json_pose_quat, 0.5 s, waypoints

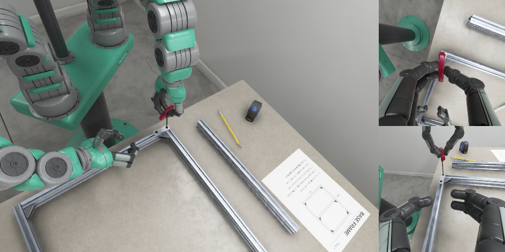R 435 -353 119, 37 78 -50, 90 -43 0, 30, tips 0 -24 129, 12 23 131, -12 23 130. L 504 -222 142, -7 1 -100, 94 -32 -7, 4, tips 0 10 145, 12 -11 146, -12 -11 146. Camera 652 -673 786, -9 55 -83, 94 31 11
{"right": {"position": [0.435, -0.353, 0.119], "rotation": [0.266, -0.732, -0.465, -0.421], "gripper": 0.030, "thumb": [0.000, -0.024, 0.129], "index": [0.012, 0.023, 0.131], "middle": [-0.012, 0.023, 0.130]}, "left": {"position": [0.504, -0.222, 0.142], "rotation": [0.026, -0.814, -0.580, 0.023], "gripper": 0.004, "thumb": [0.000, 0.010, 0.145], "index": [0.012, -0.011, 0.146], "middle": [-0.012, -0.011, 0.146]}}

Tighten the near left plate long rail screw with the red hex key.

{"left": {"position": [0.505, -0.222, 0.151], "rotation": [0.024, -0.758, -0.652, 0.025], "gripper": 0.000, "thumb": [0.000, -0.018, 0.128], "index": [0.012, 0.016, 0.131], "middle": [-0.012, 0.016, 0.131]}}
